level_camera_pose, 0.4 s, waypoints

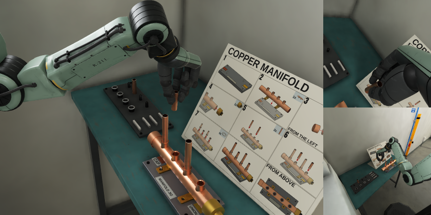R 34 464 779, -1 100 1, 61 0 79, 5, tips 20 43 149, 31 68 150, 8 66 151, -14 51 68. Base. Camera 641, 0 54 84, 100 0 0
R508616445499600501561500579005t500500500i500500500m500500500r500500500 B500500500

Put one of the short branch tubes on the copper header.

R509613421499600500561501579000t500509498i499497499m500495498r500499501
